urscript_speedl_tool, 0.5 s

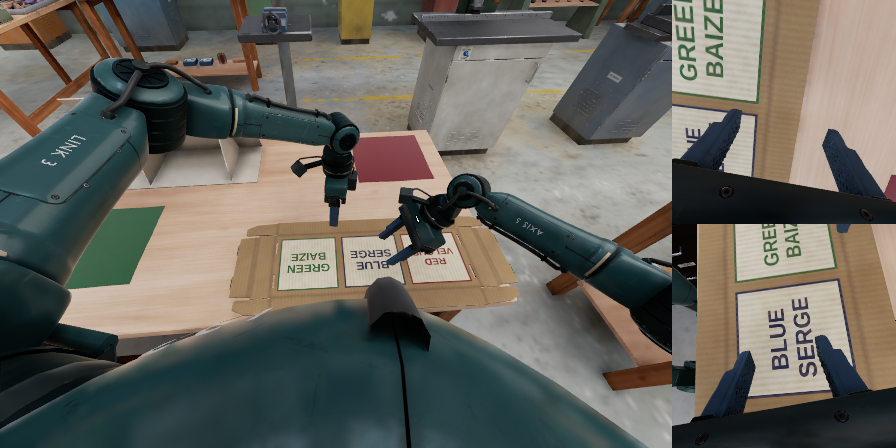R 122 498 320, -58 81 -6, -15 -3 99, 60. L -3 484 428, -5 100 -4, 5 4 100, 80. Base. Head 10 52. Camera 563, 0 79 62, 100 0 0

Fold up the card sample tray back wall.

speedl(in_tool([-0.008, 0.011, 0.027, -0.05, 0.06, 0.14]), a=5) # right
rq_move(117) # right
speedl(in_tool([-0.050, -0.019, 0.044, 0.03, -0.07, -0.17]), a=5) # left
rq_move(70) # left
set_base([0.000, 0.000, 0.000])
set_head([0.00, 0.00])
